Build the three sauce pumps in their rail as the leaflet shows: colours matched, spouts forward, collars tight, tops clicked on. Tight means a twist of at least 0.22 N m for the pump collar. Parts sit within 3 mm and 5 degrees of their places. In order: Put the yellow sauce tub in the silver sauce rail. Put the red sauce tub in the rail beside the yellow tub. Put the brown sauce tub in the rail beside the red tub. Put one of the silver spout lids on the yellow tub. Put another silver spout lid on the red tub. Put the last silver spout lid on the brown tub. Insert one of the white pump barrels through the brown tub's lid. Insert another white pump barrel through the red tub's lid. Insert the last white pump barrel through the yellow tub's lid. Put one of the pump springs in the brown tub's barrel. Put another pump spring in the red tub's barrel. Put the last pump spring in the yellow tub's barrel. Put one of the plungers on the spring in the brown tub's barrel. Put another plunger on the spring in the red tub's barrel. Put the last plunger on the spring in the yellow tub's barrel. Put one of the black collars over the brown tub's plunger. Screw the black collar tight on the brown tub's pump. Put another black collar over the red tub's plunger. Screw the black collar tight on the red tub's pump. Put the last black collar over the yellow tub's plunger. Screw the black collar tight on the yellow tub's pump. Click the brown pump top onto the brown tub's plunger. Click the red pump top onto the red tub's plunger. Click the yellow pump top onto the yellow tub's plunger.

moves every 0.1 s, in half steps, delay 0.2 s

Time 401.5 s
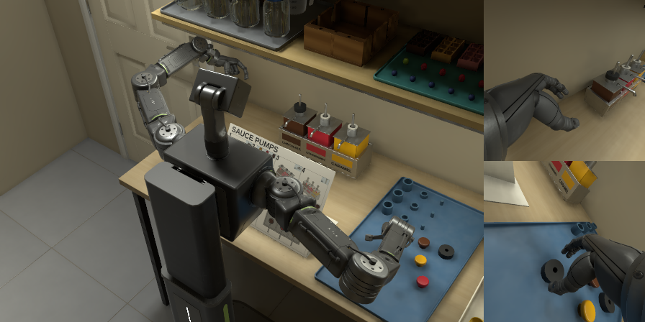C541 R590830529500600500518500598059t512503604i520575606m505575605r492534555l482533550e552758446 L479781700539577449420500440049t513492604i520430606m505430606r492466555l482467550e400752649

R501530497
R501528497
R501522497
R499514498
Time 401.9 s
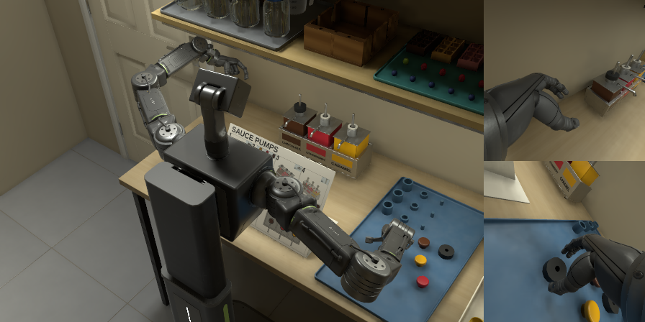C541 R590833529500600500518500598059t512503604i520575606m505575605r492534555l482533550e553758448 L479781700539577449420500440049t513492604i520430606m505430606r492466555l482467550e400752649

hold
hold
hold
Rt500503500i500498500m500497500
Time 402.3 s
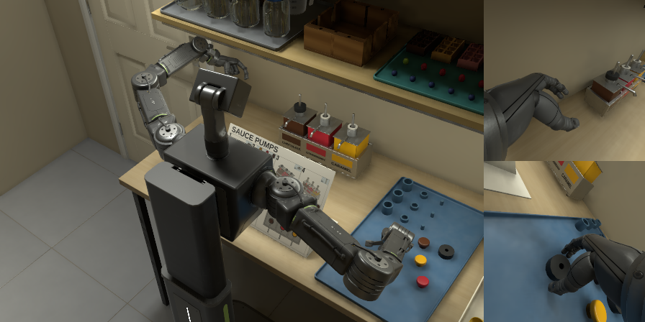C541 R590836529500600500518500598059t512503604i520575606m505575605r492534555l482533550e555759448 L479781700539577449420500440049t513492604i520430606m505430606r492466555l482467550e400752649

Rt500506500i500496500m500495500
Rm500495500
Rt500505500i500496500m500495500
Rt500505500i500496500m500495500
Rt500505500i500496500m500495500
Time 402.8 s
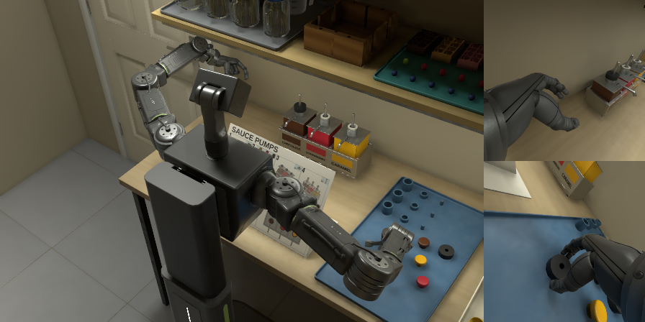C541 R590837529500600500518500598051t512508604i520572606m505571605r492534555l482533550e555759448 L479781700539577449420500440049t513492604i520430606m505430606r492466555l482467550e400752649

Rt500504500i500495500m500495500
Rt500499500i500495500m500499500
Ri500495500
Rt500506500i500499500m500497499l500500499
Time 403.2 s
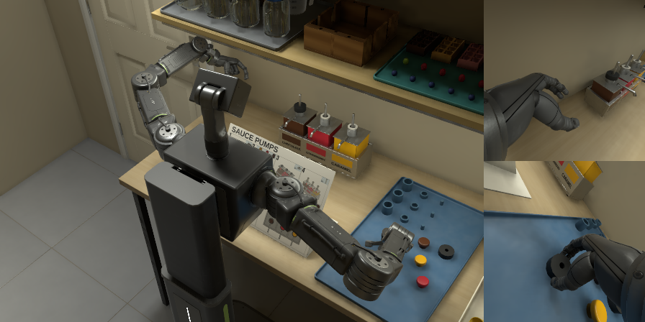C541 R590837529500600500518500598042t513512604i520567606m505566606r492534555l482533550e555759448 L479781700539577449420500440049t513492604i520430606m505430606r492466555l482467550e400752649

Rt501513498i500497499m500494498r500500498l500500498
Rt501518497i500495499m500492498
Ri499494499r500500498l501500498
Ri499492499m500491498r500500498l501500498
Rr500500498
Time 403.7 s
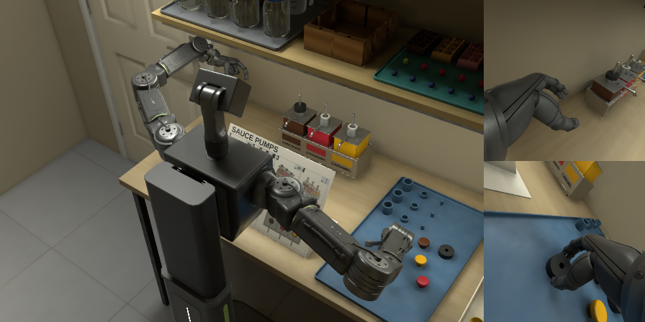C541 R590837529500600500518500598040t513513604i520566605m505565605r492534554l482533549e555759448 L479781700539577449420500440049t513492604i520430606m505430606r492466555l482467550e400752649

R500488500r500500498l500500498
R500470500
R500446507r500500498l500500498
R501424518e491500493
